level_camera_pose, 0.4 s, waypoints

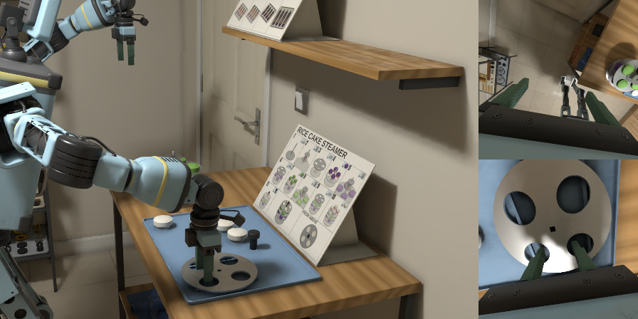R -70 701 1232, -1 100 0, 37 0 -93, 52. L -409 321 2088, 0 100 0, 48 0 -88, 110. Base. Camera 725, 1 32 95, 100 -2 0
R483675558499600500537500407052 L398580772500600500548500412110 B500500500

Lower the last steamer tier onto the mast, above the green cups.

R483675558499600500537500407030
